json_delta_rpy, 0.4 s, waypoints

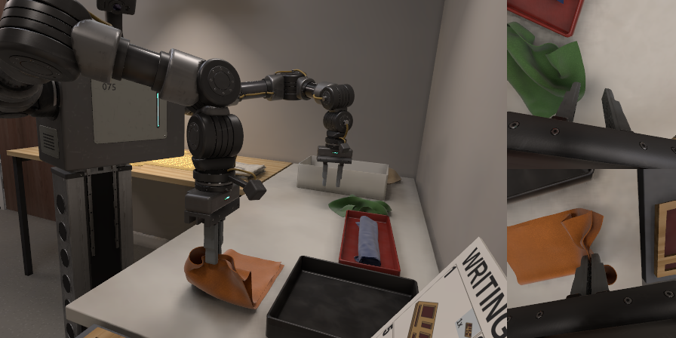R 574 -112 884, 3 -1 -100, 31 -95 2, 3. L 463 536 881, 0 0 -100, -84 -54 0, 34. Base. Camera 966 -488 1161, -62 75 -22, 76 65 5

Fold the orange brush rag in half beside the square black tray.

{"right": {"position": {"x": -14.6, "y": 47.0, "z": 18.0}, "rotation": {"roll": -2.6, "pitch": -1.6, "yaw": 0.0}, "grip": 0.00}, "left": {"position": {"x": -0.2, "y": 0.1, "z": 0.3}}}
